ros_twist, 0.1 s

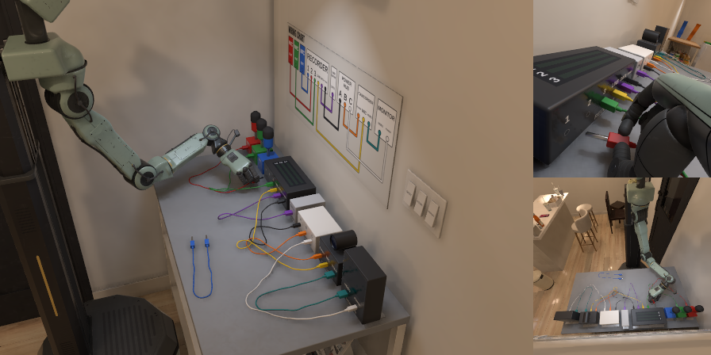R 695 88 825, 44 -14 -89, 16 -96 23, 2, tips 21 40 129, 26 68 130, 8 54 76, -14 51 68. Base. Camera 211 -1566 1894, 26 81 -52, 95 -32 -1

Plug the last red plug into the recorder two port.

twist: {linear: {x: -0.008, y: -0.021, z: 0.011}, angular: {x: 0.01, y: -0.02, z: -0.43}}
gripper: {position: 0.000}
thumb: {thumb_x: 0.000, thumb_y: 0.000, thumb_z: 0.000}
index: {index_x: 0.000, index_y: 0.000, index_z: 0.000}
middle: {middle_x: 0.000, middle_y: 0.000, middle_z: 0.000}
ring: {ring_x: 0.000, ring_y: 0.000, ring_z: 0.000}
cmd_vel: {linear: {x: 0.000, y: 0.000}, angular: {z: 0.00}}
